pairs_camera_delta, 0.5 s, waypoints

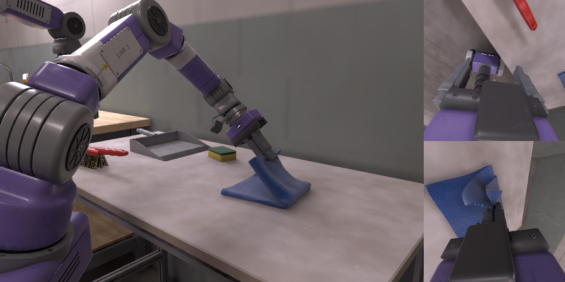R 145 42 870, 58 78 -22, 58 -59 -56, 7. L -364 -70 910, 1 98 22, 100 -2 2, 94. Camera 323, -1 -98 -22

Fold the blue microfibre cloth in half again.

R: position x=-18 y=+15 z=+16 rotation rx=-4.0 ry=+1.7 rz=-4.7 grip=-1 | L: position x=+0 y=+0 z=+0
